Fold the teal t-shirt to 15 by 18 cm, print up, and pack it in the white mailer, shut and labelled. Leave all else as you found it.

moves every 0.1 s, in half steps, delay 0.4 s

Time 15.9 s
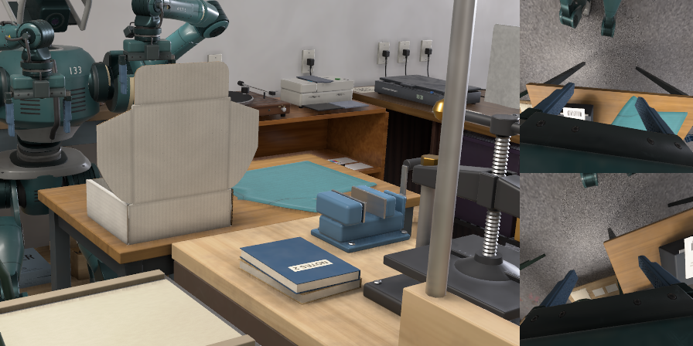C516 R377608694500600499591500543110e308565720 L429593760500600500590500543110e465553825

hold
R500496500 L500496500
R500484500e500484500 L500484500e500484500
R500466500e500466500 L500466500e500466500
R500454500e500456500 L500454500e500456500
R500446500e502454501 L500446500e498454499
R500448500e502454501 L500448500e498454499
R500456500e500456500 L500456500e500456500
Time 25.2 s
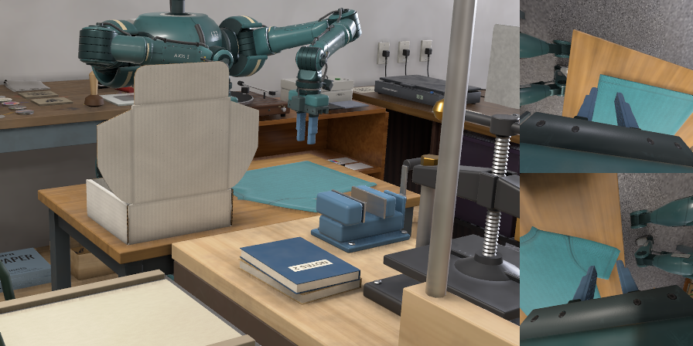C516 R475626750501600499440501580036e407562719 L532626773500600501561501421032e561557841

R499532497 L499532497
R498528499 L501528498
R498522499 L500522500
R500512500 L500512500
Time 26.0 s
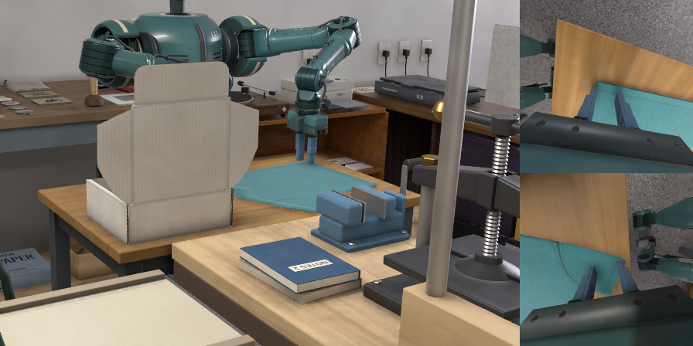C516 R474639749500600499439501579036e408568718 L532639772500600501561501421032e561561838

hold
hold
R500504500e502494501 L502506497
R500510500 L503510495
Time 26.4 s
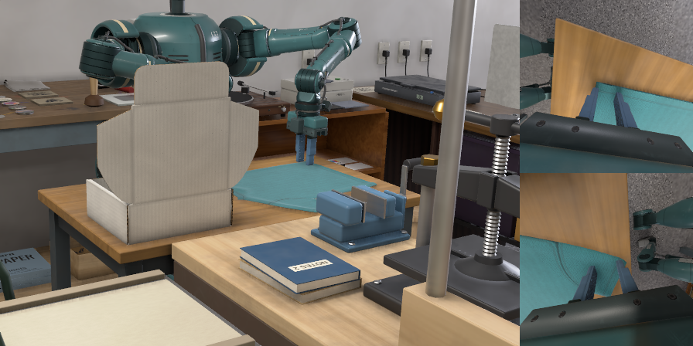C516 R474639749501600499439501579036e408568718 L532639772500600501561501421029e561561838

hold
R501504498500500500497
hold
hold
hold
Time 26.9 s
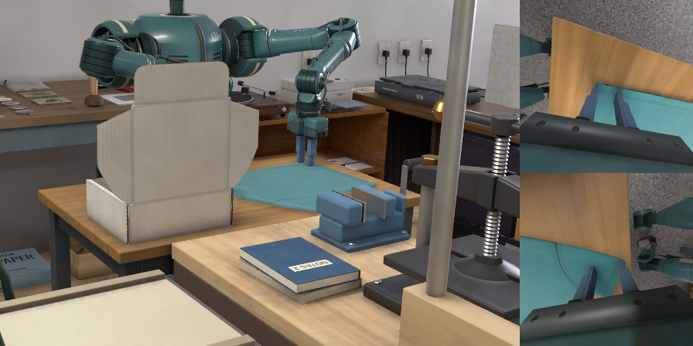C516 R474640749501600499439501579036e408567718 L532639772500600500561500421029e561562838

hold
R500504500
hold
R500504500
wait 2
R501506498502500501495 L501506498500500500496
R502506497502500501490 L504506498500500500490
R503504495 L504506498500500500495
R503504495499500502497 L501506498
L504506498
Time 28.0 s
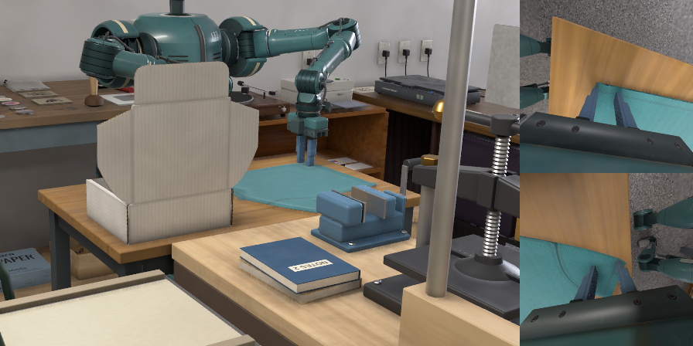C516 R474640749501600499439501579029e408568718 L533639772500600500561500421026e561562838

R503504495500500500496 L504506498502500501492
R504504493 L505506496
R503504495500502500495 L502506497502500501493
R503504495 L502506497
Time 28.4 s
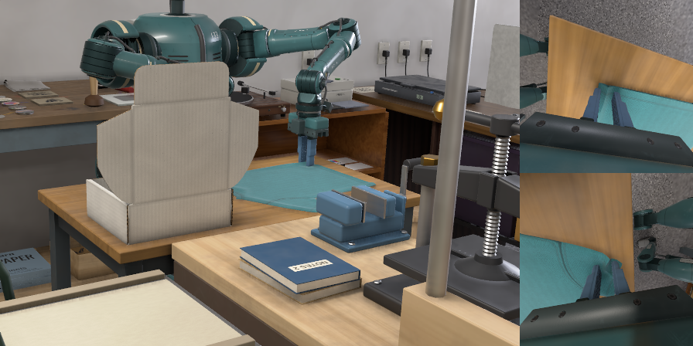C516 R475640748500600499439500579021e409568718 L533639771500600500561500421021e561562837

R503504495500500500497 L503506499500500500497
R503504495 L504506498
R503504495500500500495 L504506498500500500495
R503504495 L504506498
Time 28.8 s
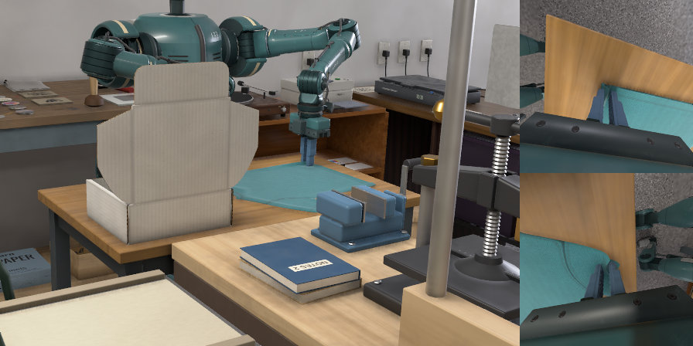C516 R476640747500600500439501580012e409568718 L534639770500600500561500421010e560562837

R503504495 L504506498
hold
hold
hold
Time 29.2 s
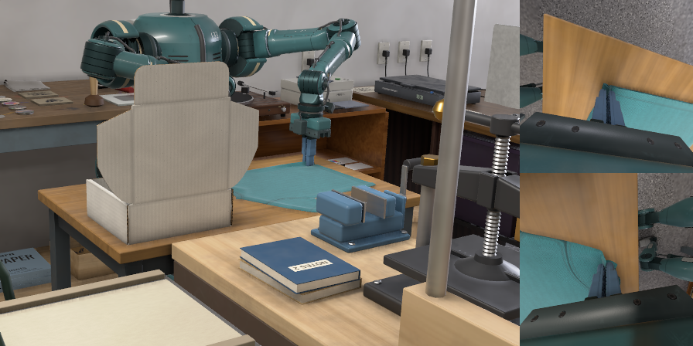C516 R476640747501600500439501579004e409568718 L534639770500600500561500421003e560563837

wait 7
L501506498502500501500
R502498497 L503504499
R504492493501500503500 L503502499503500502500
R507486493502500504500 L503500499503500502500
R507482493505500503500 L501496498505500503500
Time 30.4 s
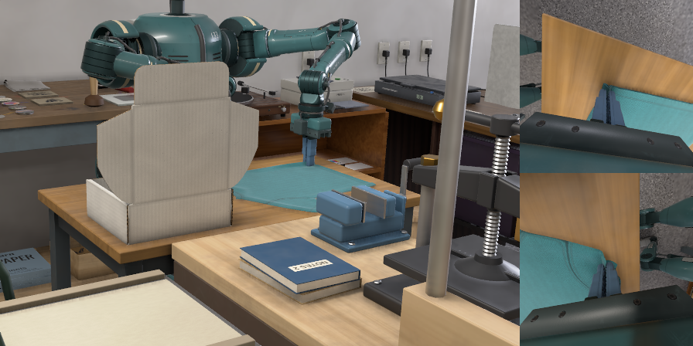C516 R476640746501600500439501579004e409568718 L534639769500600500561500421003e560563836

R509478489 L502494497
R509478487503500502500 L502492497504500505500
R511478486504500505500 L502492497504500505500
R514478483504500505500 L505490496505500503500
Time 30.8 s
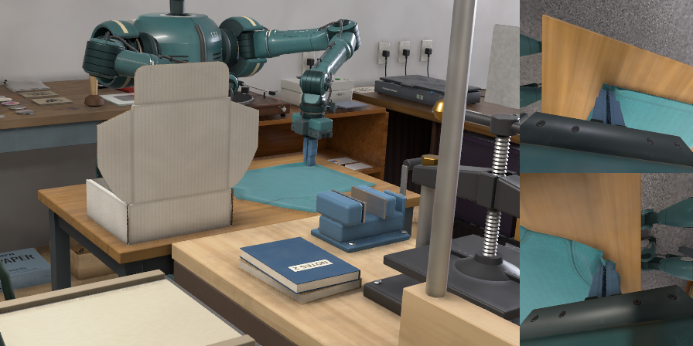C516 R478638745498600502439498579004e410567719 L535639769498600502561503421003e560563836

R516478479505500503500 L505490496505500503500
R519478479505500503500 L504490493505500503500
R520478477505500503500 L504492493505500503500
R521480475505500503500e518490505 L507492493507500504500
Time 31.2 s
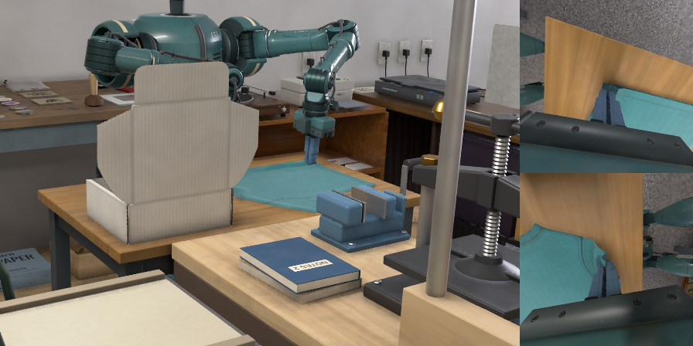C516 R480633742496600504439494579004e411566719 L535637768495600506561507421003e560563835

R523482472507500504500 L507492493506500506500
R525486469506500506500 L507494493506500506500
R525490469504500505500 L507496493507500504500
R525492469505500503500 L505496492507500504500
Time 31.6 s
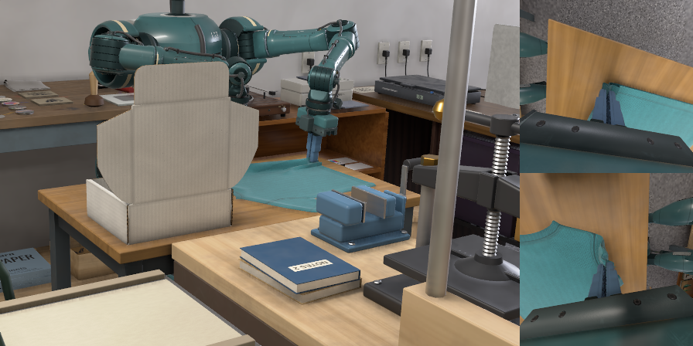C516 R484628737493599508440489579004e414564720 L536635767493599509561512421003e559563833

R526494467505500503500 L505496492505500503500
R526498467505500503500 L507498493505500503500
R525502469505500503500 L507500493507500504500
R525506469507500504500 L507500493507500504500
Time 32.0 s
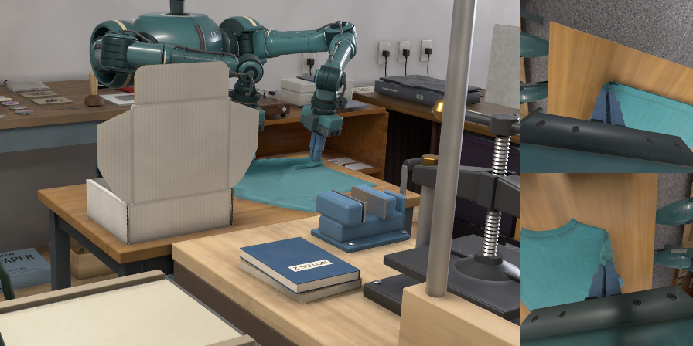C516 R489625730490599513440484578004e420565721 L538634765489598514560518422003e557564830

R524510470504500505500 L507502493505500503500
R523514472504500505500e537508517 L506504494505500503500
R521514475505500503500 L504504493507500504500
R520514477505500503500 L504504493507500504500
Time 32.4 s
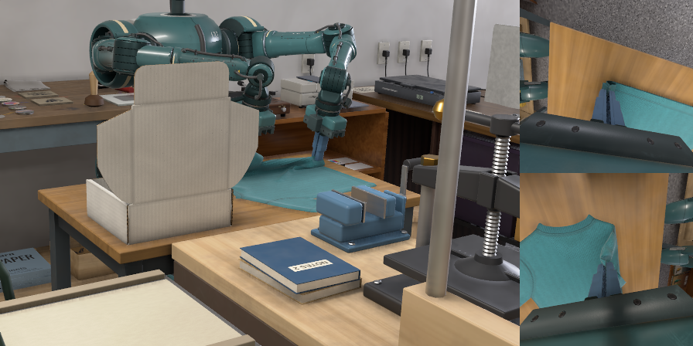C516 R494626723487598517441478578004e428567723 L539633763486597518559523423003e556565827

R516518479505500503500 L503506495504500505500
R515520481504500505500 L505506496504500505500
R513520484502500504500 L505506496505500503500
R511520486502500504500 L502506497505500503500
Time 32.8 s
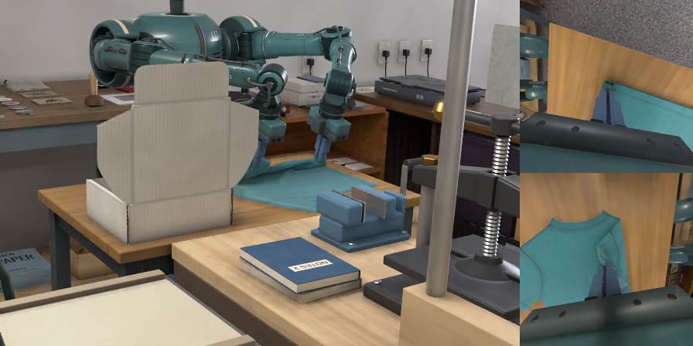C516 R499629717484596521441473577004e436570727 L540634762483596522559528424003e554567824

R509518487503500502500 L501506498
R508516491503500502500 L501504498503500502500
R506514494503500502500 L501504498503500502500
R503514495 L501504498503500502500
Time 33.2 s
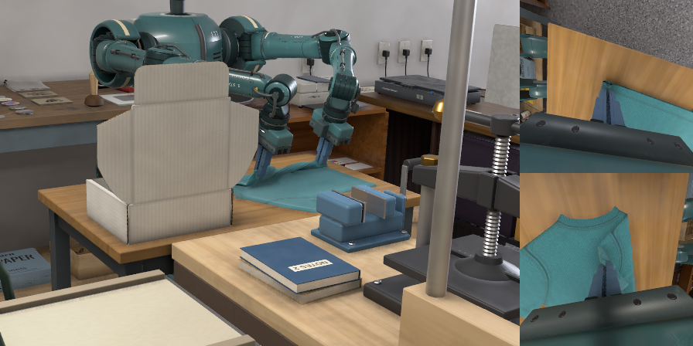C516 R502633713481595524442470576004e444574731 L541635761480595525558532425003e553569821

hold
R501502498 L500502500
hold
hold
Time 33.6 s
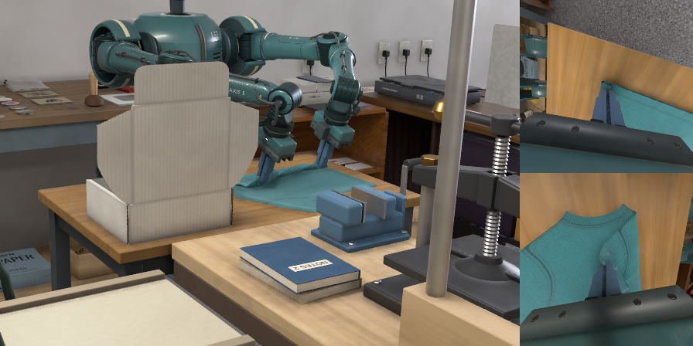C516 R503636712480594526443467575004e449577735 L541636761479594527557534426003e552570820

hold
R501500498498500499510 L501500498498500499510
R502500497495500497508 L504500498498500499509
R502500497493500496500 L504500498497500498500
R502500497494500494505 L502500497497500498506
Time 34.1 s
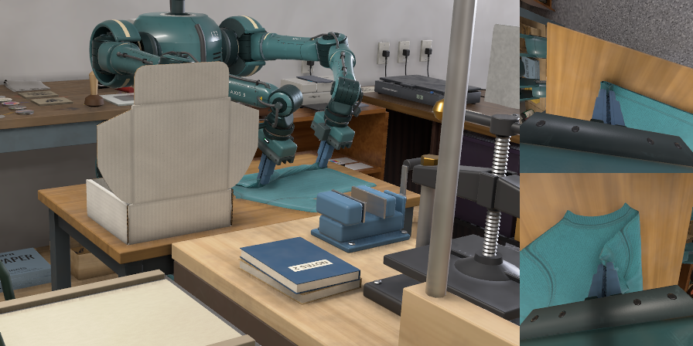C516 R503636712480594526443467575004e450577735 L541636760479594527557534426003e551571819

R505502496494500494500 L503498495497500498500
R505502496492500495507 L504500493495500497507
R505500492490500493500 L505500492494500494500e499486504
R508500488491500492500 L507500493493500493500
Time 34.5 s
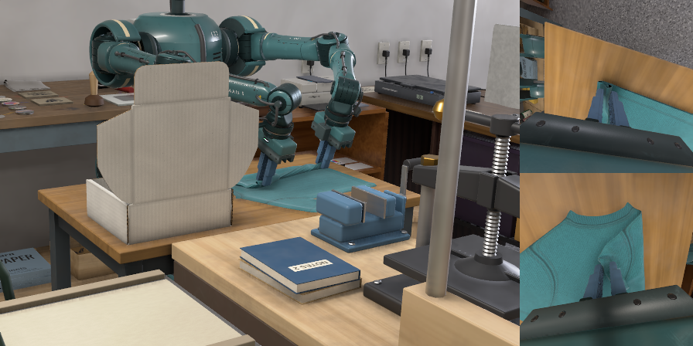C516 R503636711483596522442472576014e446576733 L542636760480595525558532425013e552570820

R511500486491500492500 L507500490492500495500
R513500484489500491503 L509500489492500495503
R514500483489500491500 L512498489493500493500
R515500481489500491500 L513498487491500492500
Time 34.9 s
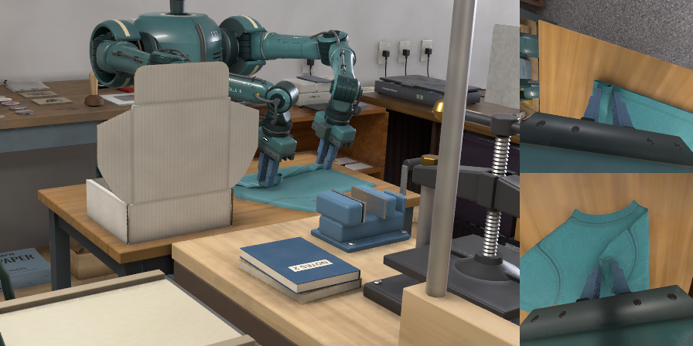C516 R505637709487598516440480578021e443575731 L543636758484596521559527424020e552568821

R515500481488500492500 L511500486490500493500
R514500483488500492505e498488499 L511500486492500495503
R511500486491500492500 L511500483493500493500
R510498488491500492500 L511498483493500493500
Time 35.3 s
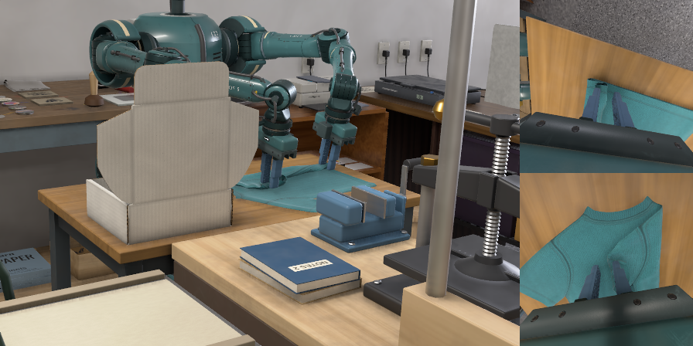C516 R508637706494599508439490579024e442574730 L545636756489598515560519422023e553567821

R507492490491500492500 L509492482492500495500
R504484493490500493500 L509484482493500496500
R503472495492500495500 L509472482495500497500
R504460493492500495504 L510462480495500497503
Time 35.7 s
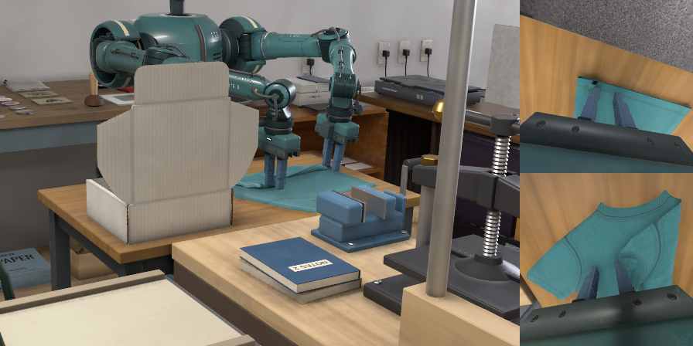C516 R510636702500600500439499579029e441572729 L548636752493599509561511421026e552567821

R503450495493500493500 L511452479494500494500e491476492
R504442498493500493500 L512444477494500494504e488470490
R502436497493500493500 L512438477495500497500e486472489
R501438498493500496500 L511442479495500497500e486476489
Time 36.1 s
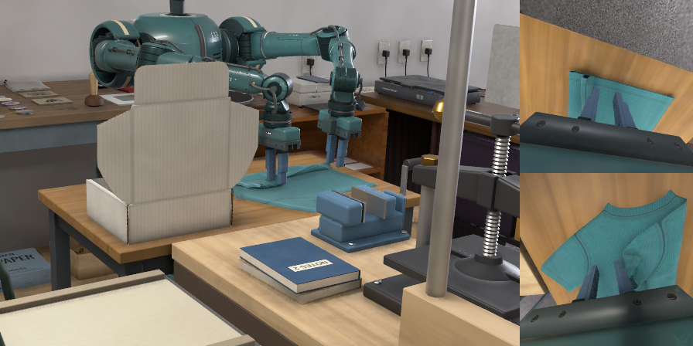C516 R511631701504600494439508579033e438569728 L550630749496600505561506421026e552565821

R501460498 L507462485
R501486498498500499500
hold
hold
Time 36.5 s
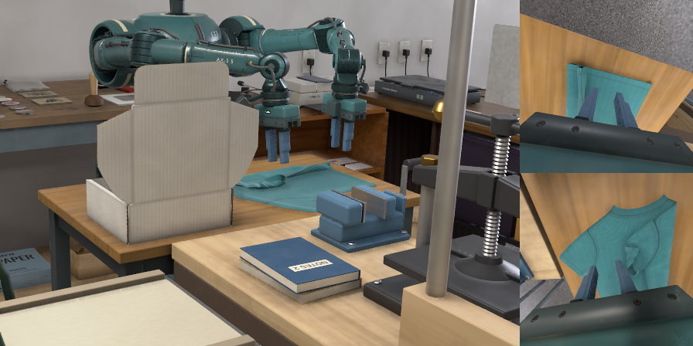C516 R512618700509599488440515578033e435561727 L552618744499600501561501421030e549559819

R488516518498500499508 L488518523495500497504
R477532535495500497514 L473536545491500492510
R474536540495500497500 L468540553488500492500
R477532535496500495508 L469536547490500493504e528492552
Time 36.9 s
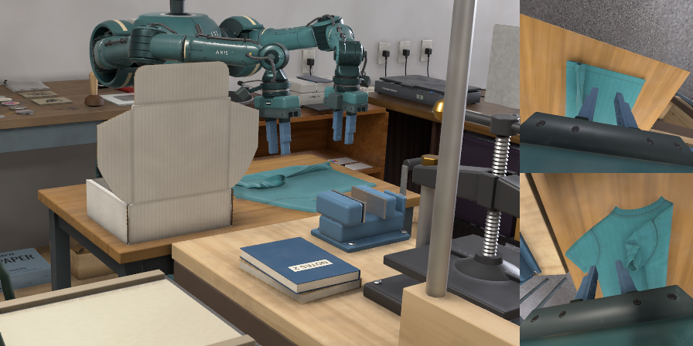C516 R512616700509599487440516578033e435561727 L552616743500600500561500421030e548559818

R479534529496500495500 L475536539490500493500
R482532524495500497506 L479532532490500493506
R489528517495500497500 L485528523490500493500
R495528511495500497500e492502497 L491526513490500493500
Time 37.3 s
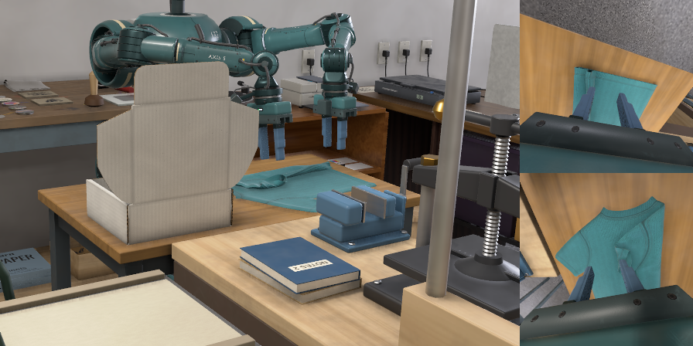C516 R507623708512598484440520578054e426561723 L547624753505600493561491421044e556557830

R495528504 L496524507
R499524502 L499522502498500499500
R501522498 L501520498
R501522498 L500518500
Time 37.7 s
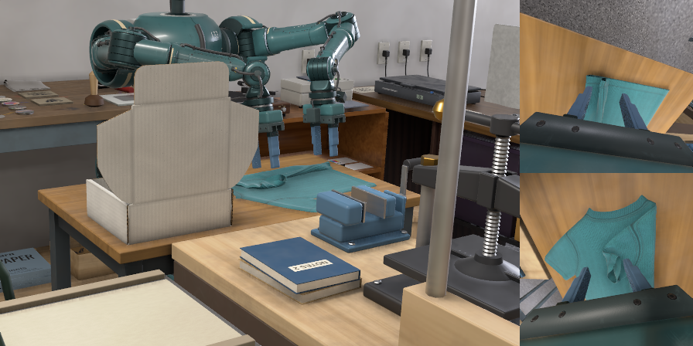C516 R505629712515597480441525577060e423562722 L544631758511598485560481422050e559558836

R500522500 L500516500
R500518500 L500512500
R501510498 L501508498
hold
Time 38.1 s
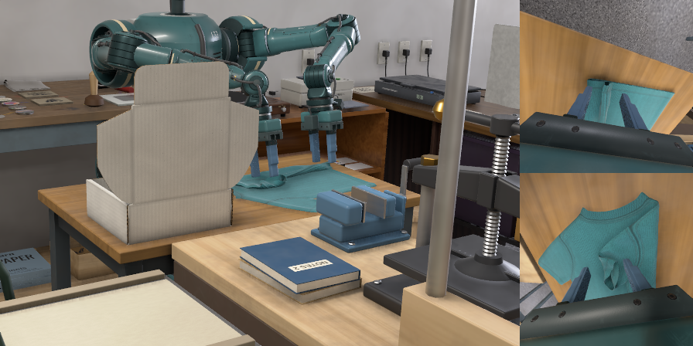C516 R505634712515597480441525577060e423565722 L544635758512598484560481423050e559560836

R500500500
hold
hold
R502502497 L504500498
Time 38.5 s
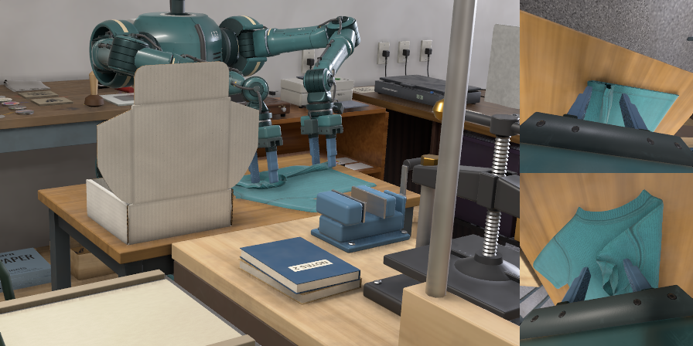C516 R505637711515597480441525577060e424566722 L544637758512598484560481423050e559561835

R507502493 L507500493
R509502489 L507500490
R509502489 L507500490
R510502488 L508500491
R513502484 L508502491
R514502483 L509502489
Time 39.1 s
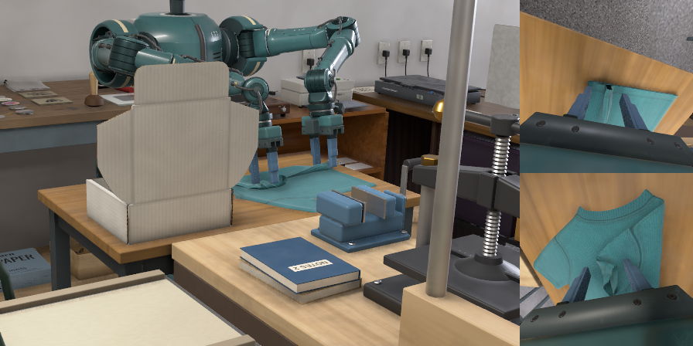C516 R506637710515597480441525577060e425567722 L545637757511598484560481423051e559561834

R516500479 L510500488e495498490
R517500478 L510500488e493494488
R518500476 L510500488e495500490
R518500476 L510502488
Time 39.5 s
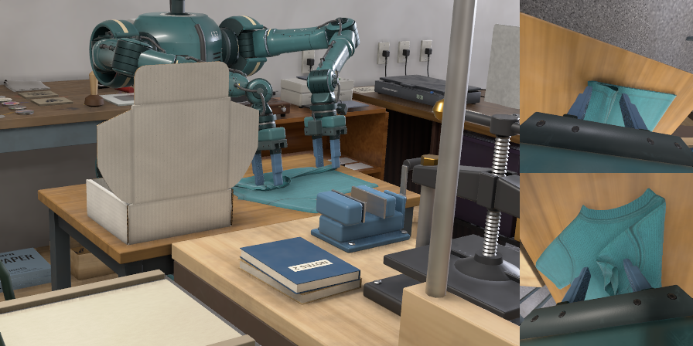C516 R508637707515597480441525577060e427568723 L546637755511598484560481423051e559562833

R518500476 L510500488
R517500478 L510500488
R516500479 L510500488501500498500
R514500483e518500509 L510502488
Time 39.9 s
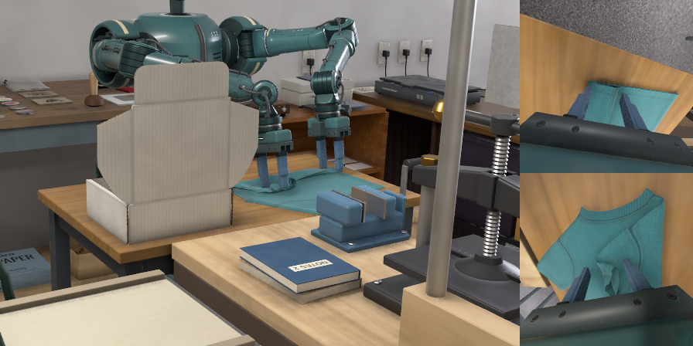C516 R511637702515597480441525577060e431570724 L548637752511598484560481423050e558562831

R513500484 L509500489
R509500489 L508500491
R509500494501500498494 L507500490500500500496
R507496497 L505496492503500502500
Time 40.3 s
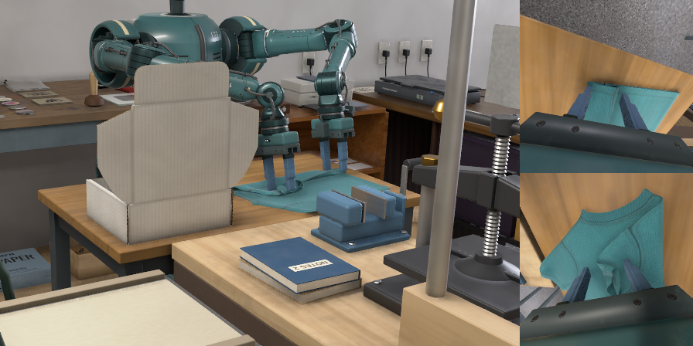C516 R515637698515597480441525577060e435571726 L551637750512598485560481423050e557563829

R504488501498500499493 L504490493507500504492
R502478504 L502482494507500507500
R501470503500500500494 L503474495507500507496
R501462503 L503466495508500505500
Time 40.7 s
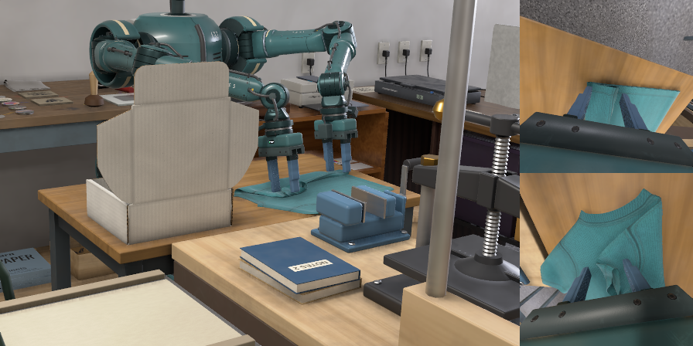C516 R517637696515597480441525577054e437571727 L552637747512598485560481422047e556564827

R500456507500500500494 L503460495508500505496
R498454511 L502458497508500505500
R498456511 L501460498506500506500
R498472506 L501476498
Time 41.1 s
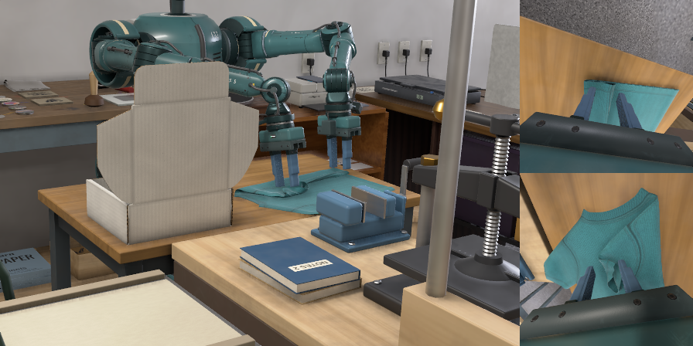C516 R517632696515597480441525577041e437569727 L553632746507599491561488422039e554563825

R501490503 L501492498502500501500
L500500500
hold
hold
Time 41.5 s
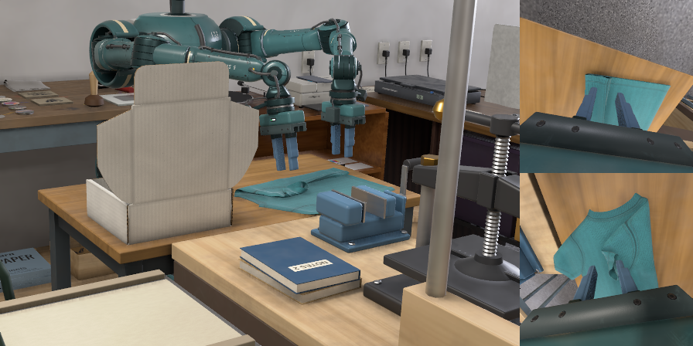C516 R517623698516597479441526577035e436564727 L553624746503600496561495421035e553561823

hold
R496500502 L497500501 B501499501
R492500505e492490497 L493500503 B503499501
R488500507500502500500 L491500506 B506499502
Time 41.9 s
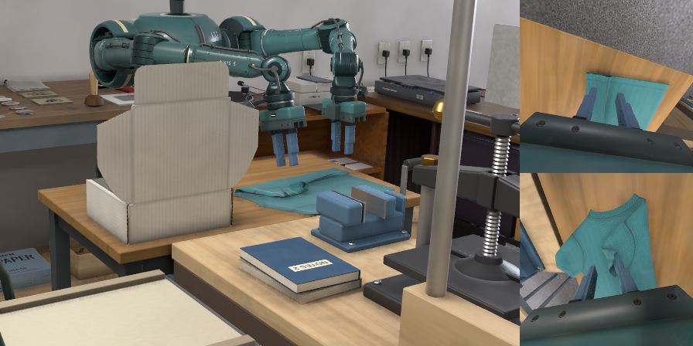C516 R517622698515597480441526577035e436564727 L553624746502600496561495421035e552561823

R486500510 L487500508500502500500e502486508 B509499504
R481500514500502500500 L485500512e503486509 B511498505
R477500516500502500500 L481500514500502500500 B513497505
R475500517 L479500515 B514497506
